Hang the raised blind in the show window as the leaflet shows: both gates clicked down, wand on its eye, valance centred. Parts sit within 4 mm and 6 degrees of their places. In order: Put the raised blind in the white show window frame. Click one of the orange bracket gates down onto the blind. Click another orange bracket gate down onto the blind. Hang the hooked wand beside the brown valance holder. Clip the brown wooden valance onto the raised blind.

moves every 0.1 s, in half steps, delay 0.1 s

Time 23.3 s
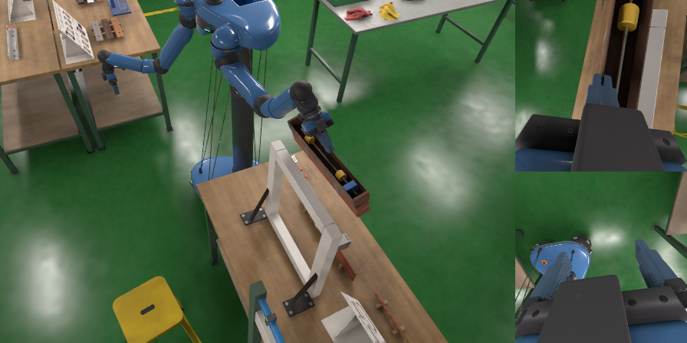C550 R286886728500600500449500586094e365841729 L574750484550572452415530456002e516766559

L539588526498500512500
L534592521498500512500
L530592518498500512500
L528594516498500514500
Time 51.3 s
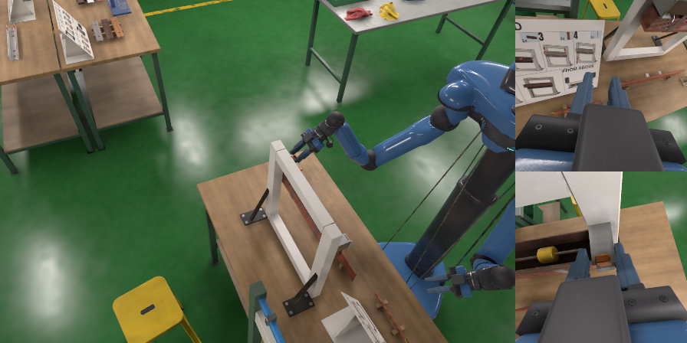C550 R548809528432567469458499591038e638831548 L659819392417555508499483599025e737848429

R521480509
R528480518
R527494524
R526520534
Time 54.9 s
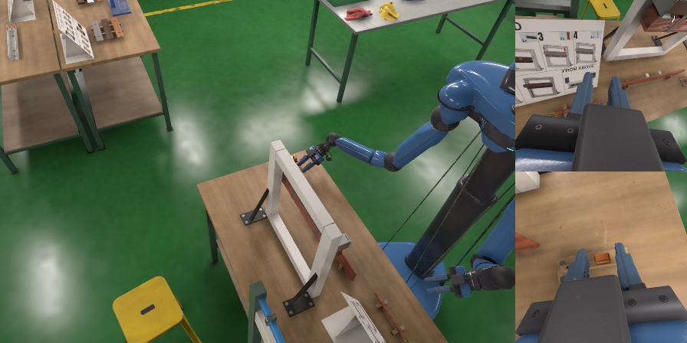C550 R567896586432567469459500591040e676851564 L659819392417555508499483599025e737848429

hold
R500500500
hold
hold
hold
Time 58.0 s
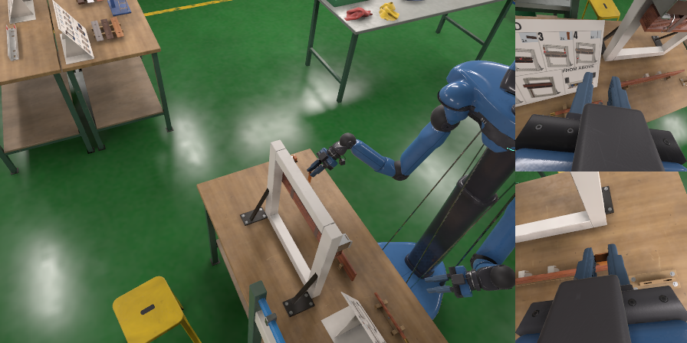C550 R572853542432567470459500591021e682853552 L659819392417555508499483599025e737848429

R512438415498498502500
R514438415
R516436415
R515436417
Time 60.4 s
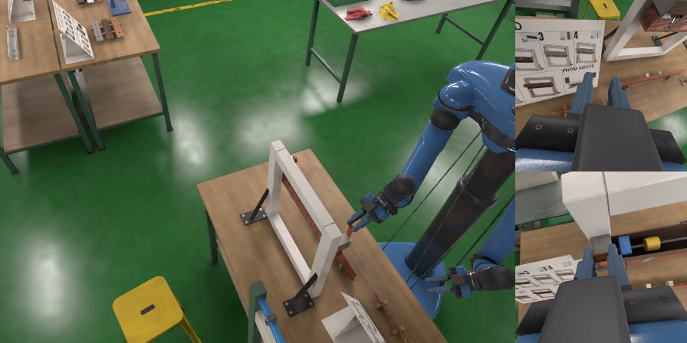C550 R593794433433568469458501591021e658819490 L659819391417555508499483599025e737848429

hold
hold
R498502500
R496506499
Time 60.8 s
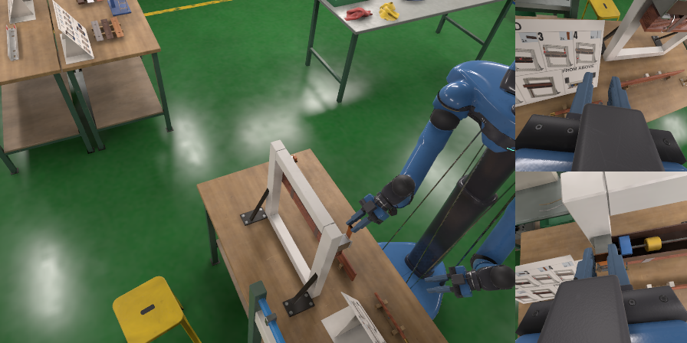C550 R592794433433568469458501591021e659819490 L659819392417555508499483599025e737848429

R498510502500498502500
R500514502
R500522502500500500500
R500530500
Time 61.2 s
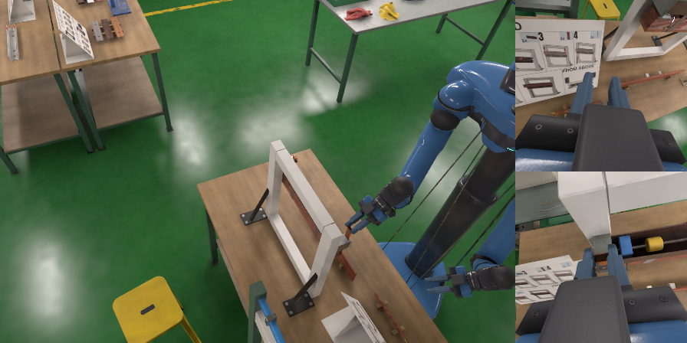C550 R592797433433567468458501591021e659821491 L659819392417555508499483599025e737848429

R500538500
R500540500
R502534500
R502524500
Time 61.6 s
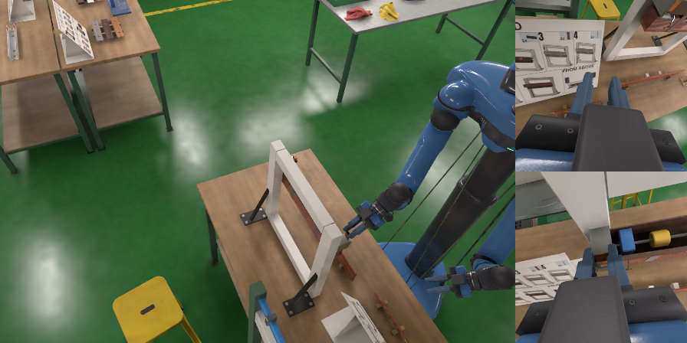C550 R592806433433567468458501591021e661825494 L659819392417555508499483599025e737848429

R500520500
R500518500
R500508502
R500504502
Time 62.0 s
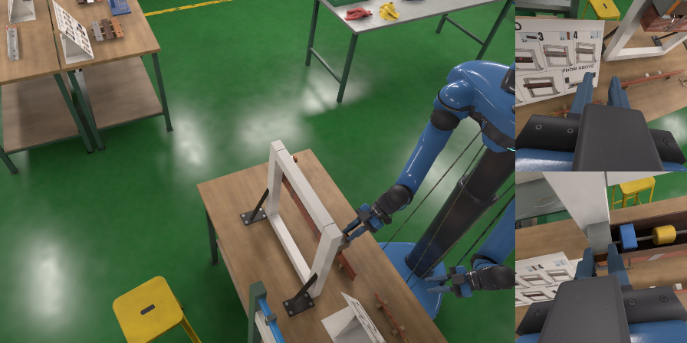C550 R592809433433567468458501591021e663828496 L659819392417555508499483599025e737848429

R500500502
R500498500
hold
hold
hold
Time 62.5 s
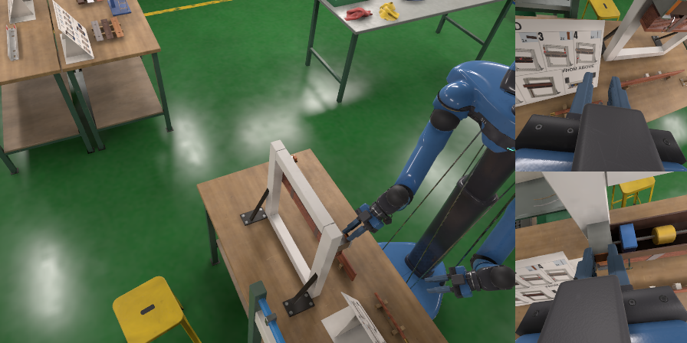C550 R592809433433567468458501591021e663828496 L659819392417555508499483599025e737848429

R500498502500500500517
hold
hold
hold
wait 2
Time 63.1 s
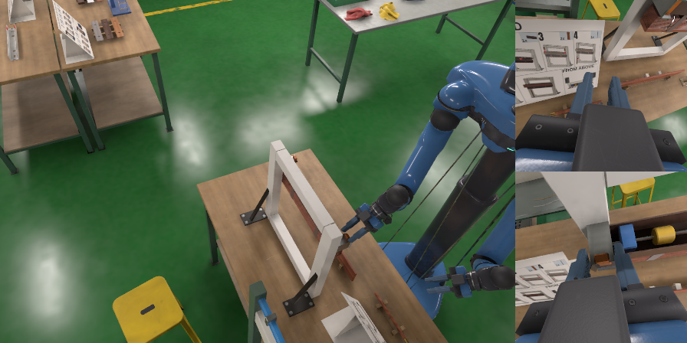C550 R592809433433567468458501591037e663828496 L659819391417555508499483599025e737848429

R504496501
R513486506
R525478509
R531484508498502498503
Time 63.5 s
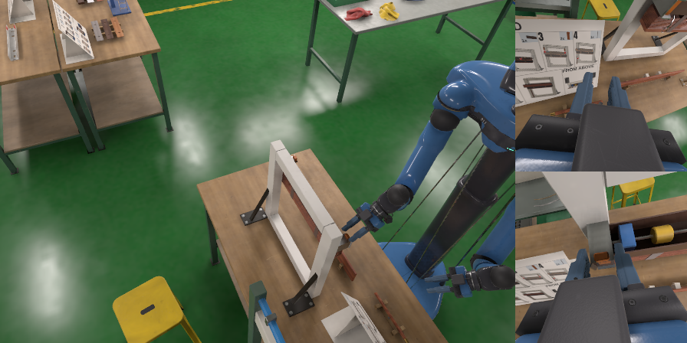C550 R593807434433567468458501591038e663828496 L659819392417555508499483599025e737848429

R534500503495506495496
R538526491491512491500
R545550482488518486491
R552564475484522484500
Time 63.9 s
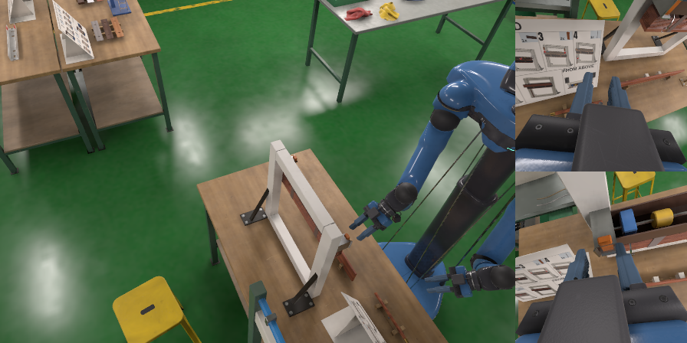C550 R600808434434568469462506592041e666829495 L659819392417555508499483599025e737848429

R556572471482526481497
R558574472482526481500
R558572474482526483500
R556574473482526481500
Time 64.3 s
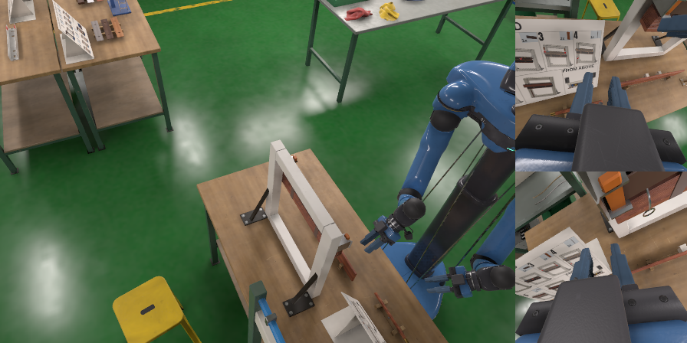C550 R612823428438573472482522596028e675834497 L659819391417555508499483599025e737848429

R554572473480526481496
R552570473480526481500
R550570473482526481500
R546568474482526483500
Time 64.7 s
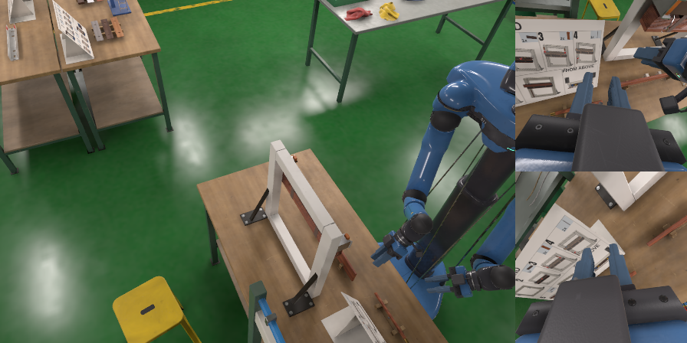C550 R625840422443578473506536593024e682838500 L659819392417555508499483599025e737848429

R546568476482526483500
R546568476480526483500
R544566476480526483500
R546566476480526481500
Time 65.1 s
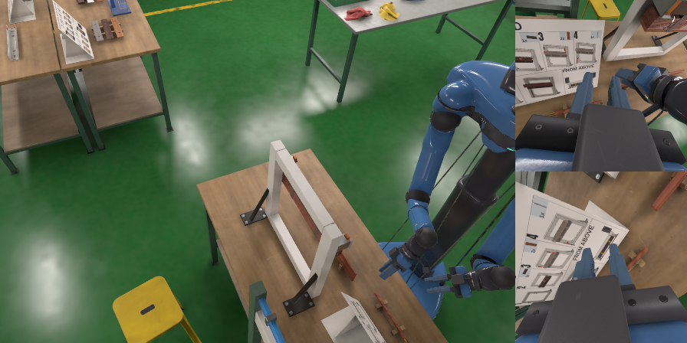C550 R635855416447581473529547583024e686840502 L659819392417555508499483599025e737848429

R548568476482526481500
R548568476482526483500
R548568476480526483500
R550566477480526481500
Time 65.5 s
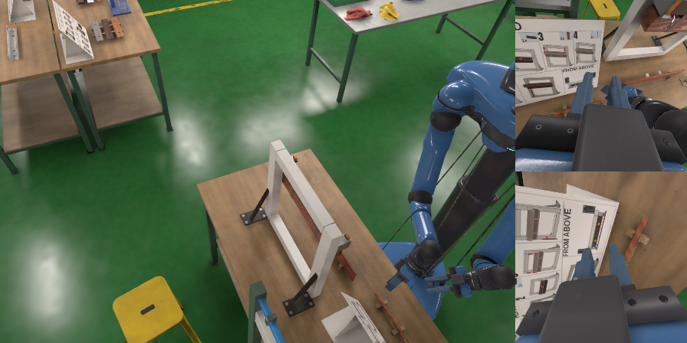C550 R644869411452584473549551570024e690841502 L659819392417555508499483599025e737848429

R550566477480526481500
R548566476482524483500
R545562480484522486500
R537546483486518488500
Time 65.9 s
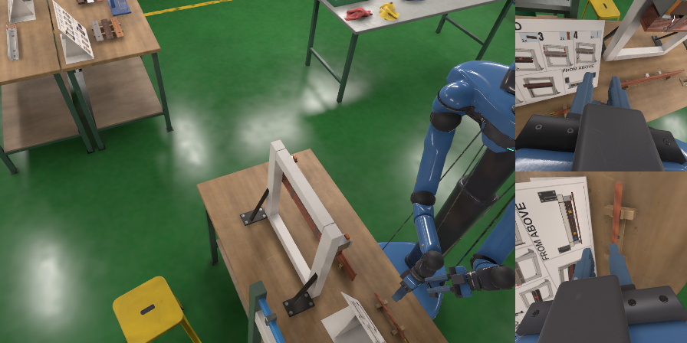C550 R656886405458585469571552548024e693842502 L659819392417555508499483599025e737848429

R526532487489514490500
R513516494
hold
hold
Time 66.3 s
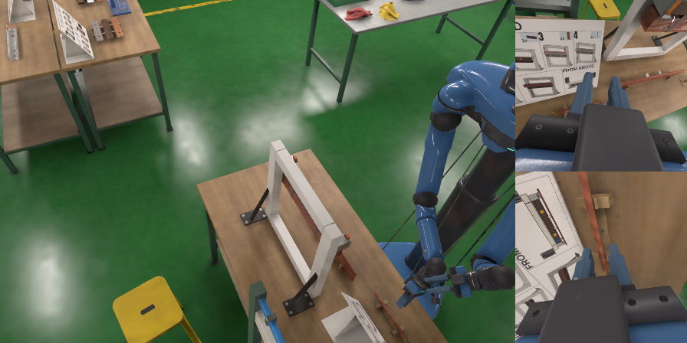C550 R662894402461586467579550536024e694841501 L659819391417555508499483599025e737848429

hold
hold
hold
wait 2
B502502500
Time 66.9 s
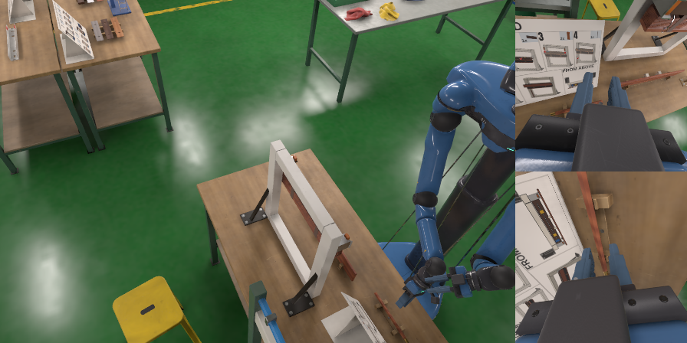C550 R662894402461586467578550536024e694841501 L659819392417555508499483599025e737848429

B508506499
B514509499
B515510499
B510507499
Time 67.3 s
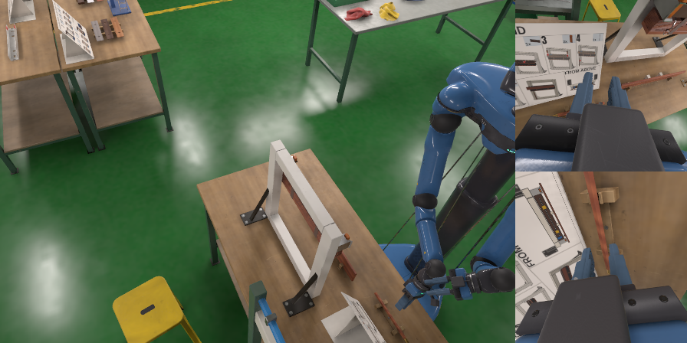C550 R660893400460585466578551536024e693841498 L658818389417555508499483599025e735848425

hold
hold
R506492513498500500500
hold
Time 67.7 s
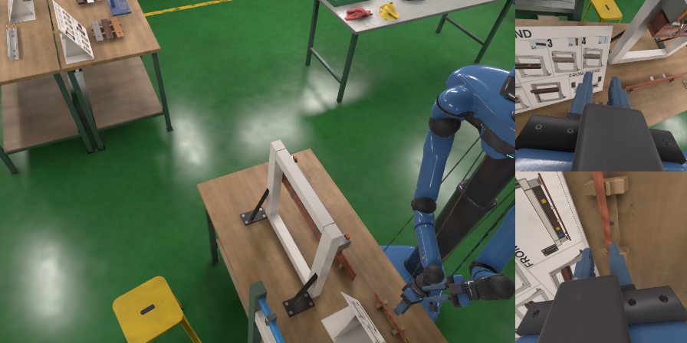C550 R658894396461586467579550536024e691841495 L655819385417555509499483599025e734848422

hold
hold
hold
hold
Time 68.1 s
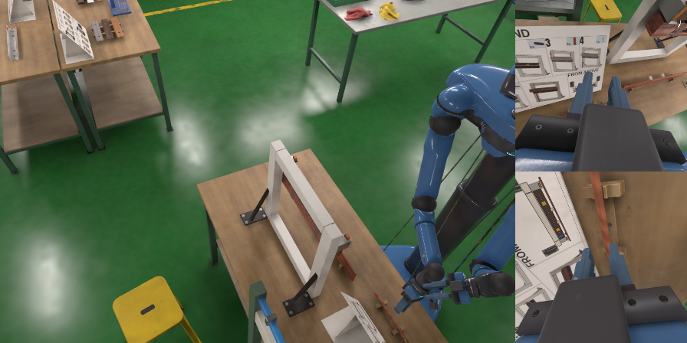C550 R659894396461586467579550536024e692841495 L656819385417555509499483599025e734848422

hold
hold
R498518498
R496542487
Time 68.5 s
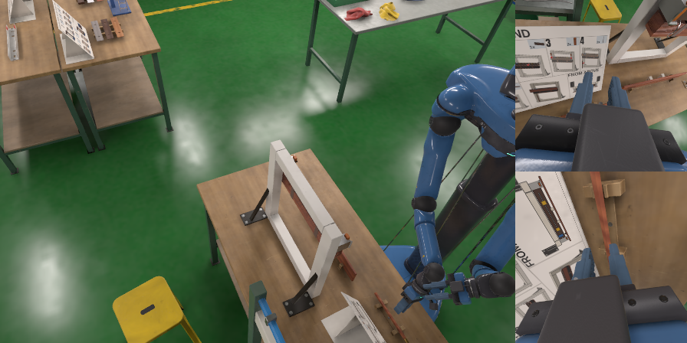C550 R659894396461586466579550536024e692841495 L656818386417555509499483599025e734848422

R490552483
R487552480
R486542484
R489528490
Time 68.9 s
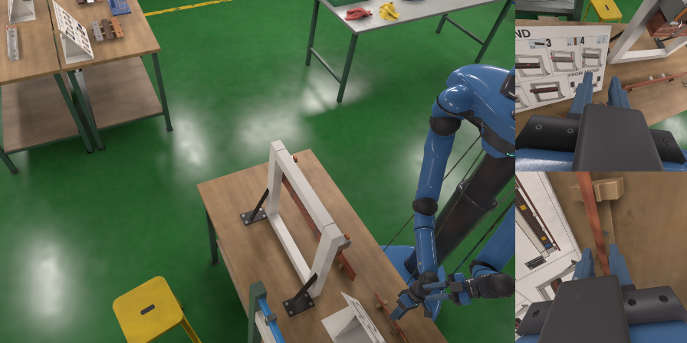C550 R656905392461586467579550536024e690838490 L656819385417555509499483599025e734848422

R494514497
hold
hold
R500500500500500500476
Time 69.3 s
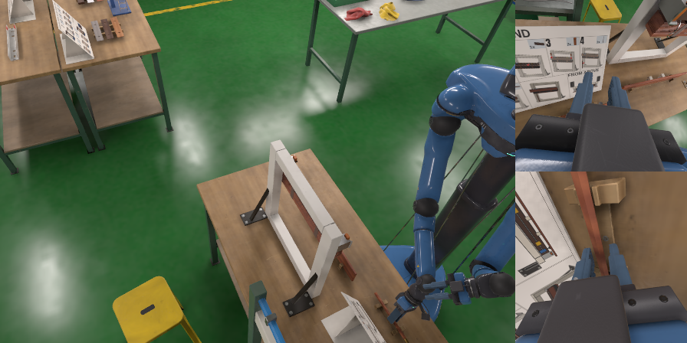C550 R655908392461586467579550536024e689835487 L656819386417555509499483599025e734848422

hold
hold
hold
R500498500
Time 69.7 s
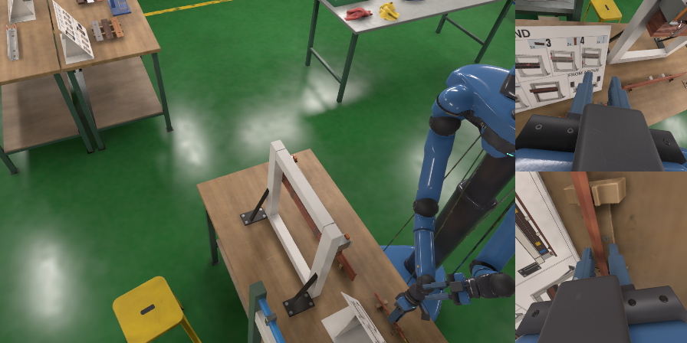C550 R655908391461586467579550536023e689835487 L656819385417555509499483599025e734848422

hold
R500498500
R500488500
R500476500
R500462502
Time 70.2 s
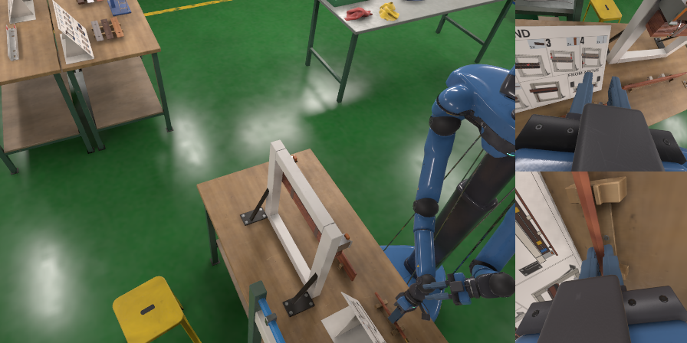C550 R655907391461586467579550536011e689836487 L656819385417555509499483599025e734848422

R500454502
R500456500
R500466500
R500482500
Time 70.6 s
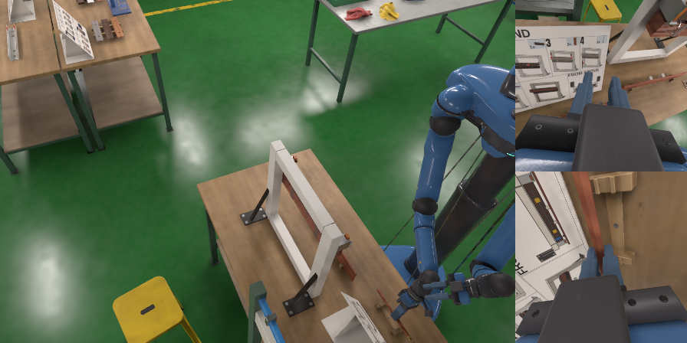C550 R655898391461586467579550536011e690837489 L656819385417555509499483599025e734848422

R500494500
hold
hold
R489494505492498497500
